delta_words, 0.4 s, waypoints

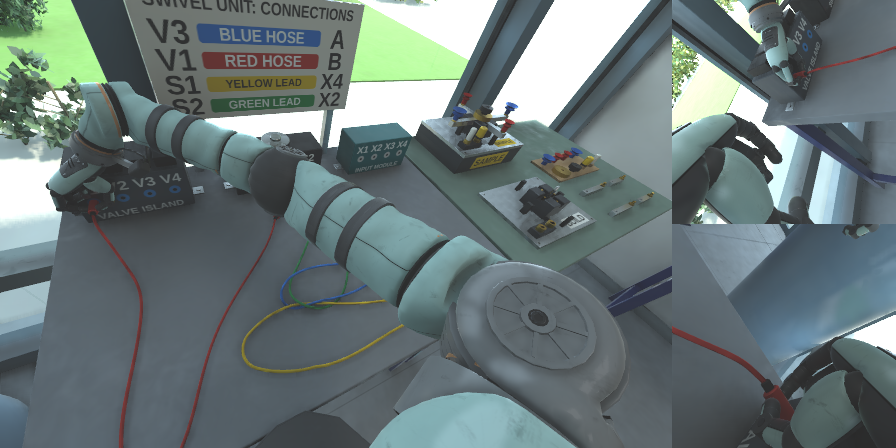R -382 415 347, -6 99 9, -82 0 -57, 1, tips 21 29 90, 15 47 93, 5 38 52. L -510 328 138, 0 100 0, -22 0 -98, 22, tips 14 -15 91, 13 -64 92, 6 -37 62. Base. Head -44 39. Camera 459, 12 74 67, 99 -16 0

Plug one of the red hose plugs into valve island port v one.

R right 4 up 1 near 3 cw 8 close 1t499525481i507475477m500500500 L left 1 down 1 away 2 tipaway 0 open 1t500500500i500500500m500500500 B500500500 E500500
